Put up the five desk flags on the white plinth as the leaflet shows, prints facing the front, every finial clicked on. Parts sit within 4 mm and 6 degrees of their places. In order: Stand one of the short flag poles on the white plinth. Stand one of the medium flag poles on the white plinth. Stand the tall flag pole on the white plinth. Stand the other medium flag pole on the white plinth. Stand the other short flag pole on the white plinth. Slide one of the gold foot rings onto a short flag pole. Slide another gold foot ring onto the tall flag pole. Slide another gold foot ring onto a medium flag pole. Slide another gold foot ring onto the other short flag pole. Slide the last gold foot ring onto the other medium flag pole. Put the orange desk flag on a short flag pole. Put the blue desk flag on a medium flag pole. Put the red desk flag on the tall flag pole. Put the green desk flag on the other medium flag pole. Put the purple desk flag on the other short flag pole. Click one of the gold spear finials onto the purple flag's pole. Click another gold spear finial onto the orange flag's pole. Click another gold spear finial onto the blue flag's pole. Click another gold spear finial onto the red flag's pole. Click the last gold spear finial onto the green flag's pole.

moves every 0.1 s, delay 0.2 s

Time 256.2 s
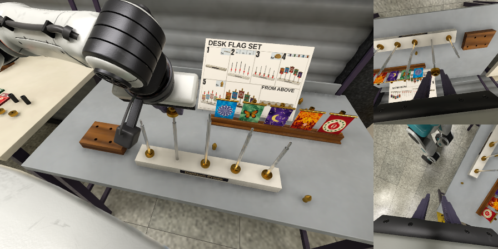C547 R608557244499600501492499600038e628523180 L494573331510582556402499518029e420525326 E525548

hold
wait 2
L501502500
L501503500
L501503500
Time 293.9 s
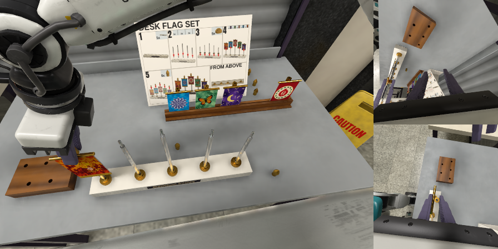C554 R442583291466594496487500599022e536499304 L385573314545574549426501567051e366531207 E490555

R500504500
R500504500
R500504500
R500505500
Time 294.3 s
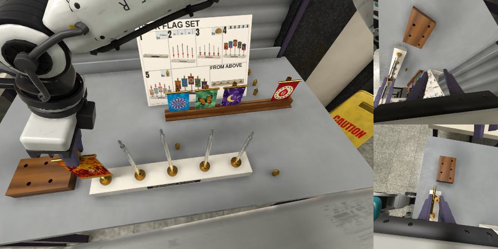C554 R442585291466594496487500599022e536500304 L385573314545574549426501567051e366531207 E490555

R500505500
R500505500
R500506500
R500505500
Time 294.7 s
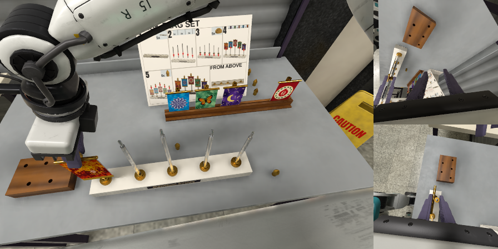C554 R442587291466594496487500599022e535501304 L385573314545574549426501567051e366531207 E490555

R500504501
R500503501
R500502500
R500502500
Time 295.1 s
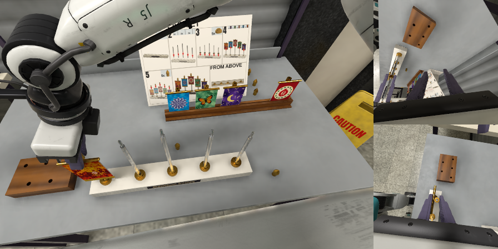C554 R442590291466594496487500599022e535502305 L385573314545574549426501567051e366531207 E490555

R500503500
hold
R500500500
hold
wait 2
